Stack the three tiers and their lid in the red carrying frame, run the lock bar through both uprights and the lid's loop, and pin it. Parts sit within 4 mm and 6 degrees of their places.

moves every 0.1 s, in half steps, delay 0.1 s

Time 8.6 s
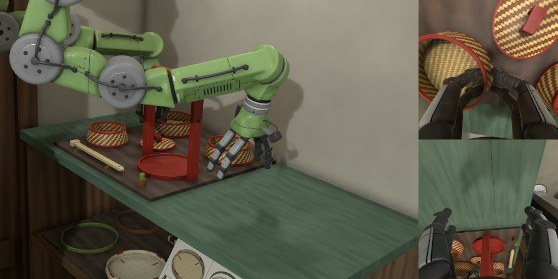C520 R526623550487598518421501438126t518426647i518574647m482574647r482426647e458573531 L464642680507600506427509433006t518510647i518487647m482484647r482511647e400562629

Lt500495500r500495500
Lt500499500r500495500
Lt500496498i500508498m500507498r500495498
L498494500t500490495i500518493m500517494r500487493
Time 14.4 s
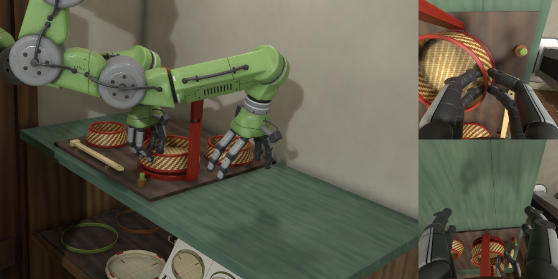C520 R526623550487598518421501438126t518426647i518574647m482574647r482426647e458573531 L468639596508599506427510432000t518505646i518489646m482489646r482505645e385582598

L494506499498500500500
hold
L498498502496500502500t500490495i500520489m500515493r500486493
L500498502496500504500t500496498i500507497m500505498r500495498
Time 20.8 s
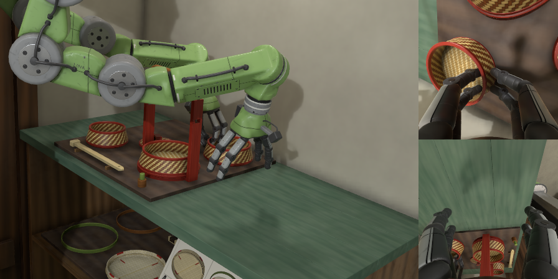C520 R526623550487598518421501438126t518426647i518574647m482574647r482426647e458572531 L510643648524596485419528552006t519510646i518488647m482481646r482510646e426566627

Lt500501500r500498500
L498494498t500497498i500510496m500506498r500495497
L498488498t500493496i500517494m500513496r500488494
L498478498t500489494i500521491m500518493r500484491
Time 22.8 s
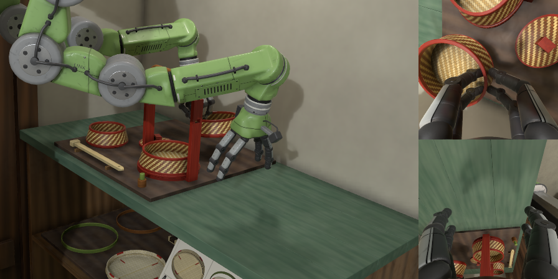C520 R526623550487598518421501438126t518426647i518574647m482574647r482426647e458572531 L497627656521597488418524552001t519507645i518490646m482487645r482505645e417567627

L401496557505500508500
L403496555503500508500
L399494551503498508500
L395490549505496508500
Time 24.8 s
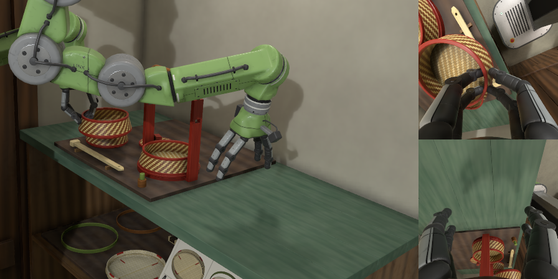C520 R526623550487598518421501438126t518426647i518574647m482574647r482426647e458572531 L418624620511599505403512477000t519507645i518490646m482487645r482504645e341577590

L558502399496474500500t499490495i500517491r500490496
L570502404498476500500
L577500409498478498500
L581498415498480498500
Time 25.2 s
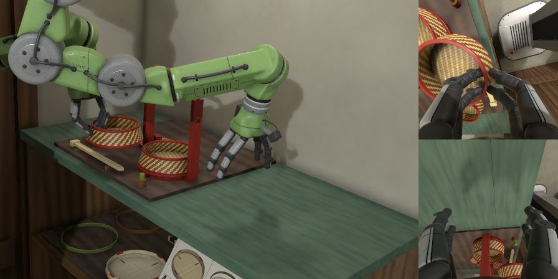C520 R526623550487598517421501438126t518426647i518574647m482574647r482426647e458572531 L430625601509599507409511460000t518507645i518491646m482487645r482504645e347576600

L583498433498482496500
L586500457500484496500
L586500491499488494500
L583498521499492494500
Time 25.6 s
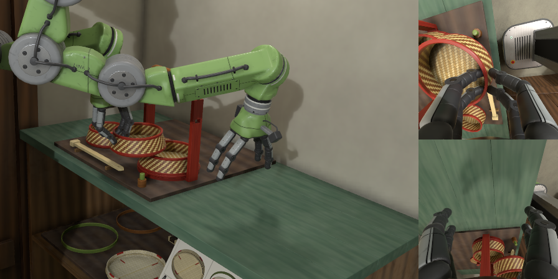C520 R526623550487598518421501438126t518426647i518574647m482574647r482426647e458572531 L448625589509599508415511449000t518507645i518491646m482487645r482504645e365576599

L575498544501496494500
L568500555
L551500547501500494500
L534500535
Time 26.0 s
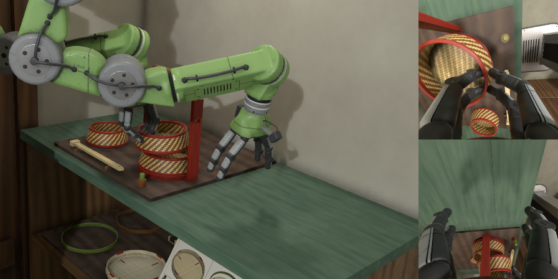C520 R526623550487598518421501438126t518426647i518574647m482574647r482426647e458572531 L463625598510599508417513447000t518507645i518491646m482487645r482504645e379576598

L516502516
L505504506
L498502500502500498500
hold
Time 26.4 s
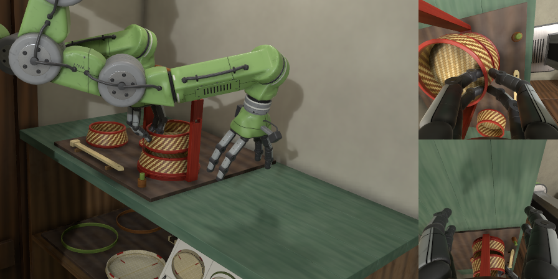C520 R526623550487598518421501438126t518426647i518574647m482574647r482426647e458572531 L467626601512599509417515447000t518507645i518491646m482487645r482504645e383576599

hold
L498500500
hold
L498500500500500502500
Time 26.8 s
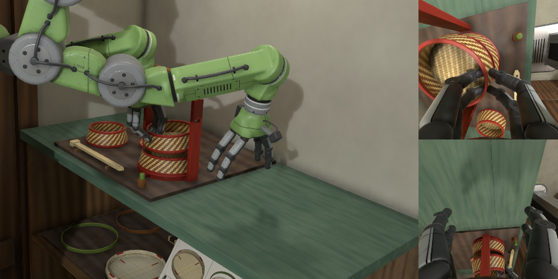C520 R526623550487598518421501438126t518426647i518574647m482574647r482426647e458572531 L467626601512599509417515447000t518507645i518491646m482487645r482504645e383576599

L498498502499500506500
L500500502499500506500
L500502502
L496508500500500502500
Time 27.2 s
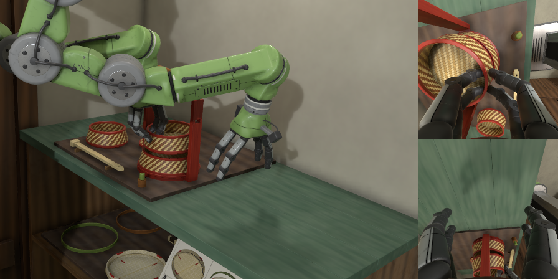C520 R526623550487598518421501438126t518426647i518574647m482574647r482426647e458572531 L467626601509599508416512447000t518507645i518491646m482487645r482504645e385575599

L496506500
L496506498
L496504498
L496502500498500500500t500490495i500517491r500491496
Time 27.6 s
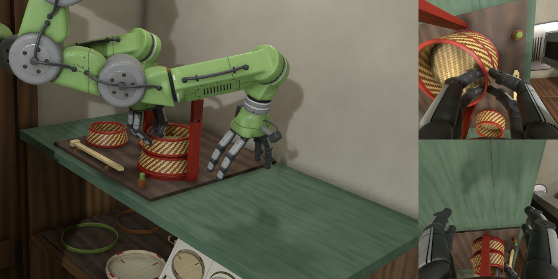C520 R526623550487598518421501438126t518426647i518574647m482574647r482426647e458572531 L467628601508599508416511447000t518507645i518491646m482487645r482504645e385576599

L498500502496500504500t500492496i500513493m500509496r500494497
L500500502496500504500t500497499i500505498m500503499r500498499
L500500502496500502500t500501500i500499500m500499500r500501500
Lt500502500i500499500m500499500r500501500
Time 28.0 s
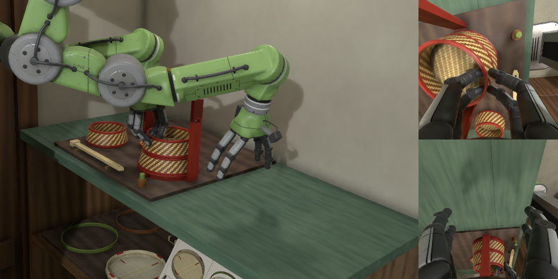C520 R526623550487598518421501438126t518426647i518574647m482574647r482426647e458572531 L467629601505600506416508446001t518507645i518489646m482486645r482505645e386575599

L498498500t500502500i500499500m500498500r500502500
Lt500502500i500499500m500498500r500502500
Lt500507500i500495499m500494500r500508500
Lt500509501i500492500m500492501r500512501
Lt500508501r500511501
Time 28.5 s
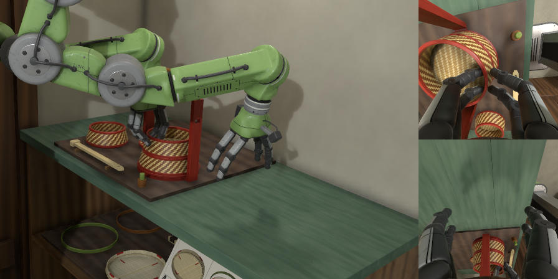C520 R526623550487598518421501438126t518426647i518574647m482574647r482426647e458572531 L467629602505600505416507446008t518511645i518487646m482483645r482508645e387575599

Lt500505501i500496501m500497501r500507501
L498496500m500501500
L496484500502500500500m500503500
L494466501504500498500
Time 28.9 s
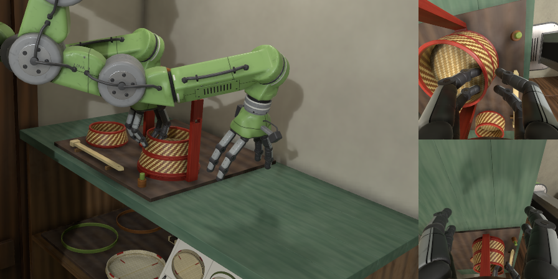C520 R526623550487598518421501438126t518426647i518574647m482574647r482426647e458572531 L467629602505600505416507446023t518519647i518480647m482477646r482519646e387575599

L492442501504500496500
L482428502504496496500e488484499
L449442511502490496500e462502502
L414470525498484498500
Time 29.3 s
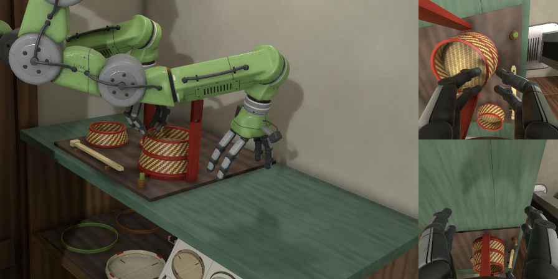C520 R526623550487598518421501438126t518426647i518574647m482574647r482426647e458572531 L466618602508599508417511446023t518520647i518480647m482480646r482519646e385572599

L396494543496480502500
L395504555496480502500
L404516566496486502500
L415522575498490502500
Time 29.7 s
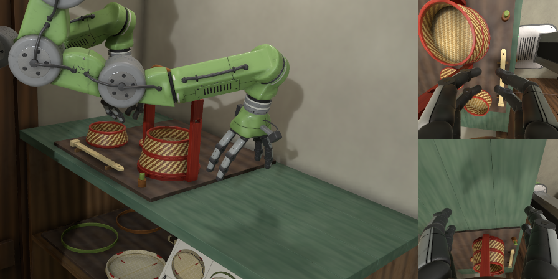C520 R526623550487598518421501438126t518426647i518574647m482574647r482426647e458572531 L448615609508599507424511436024t518520647i518480647m482480646r482519646e368573600

L428528584
L435528589
L439530591
L439532591
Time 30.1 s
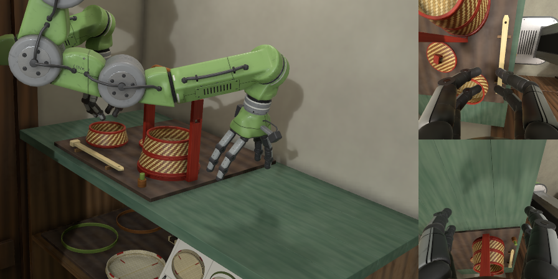C520 R526623550487598518421501438126t518426647i518574647m482574647r482426647e458572531 L433620626508600506427509433024t518520647i518480647m482480646r482519646e357576598

L443538587
L450542576
L469544546
L484538520
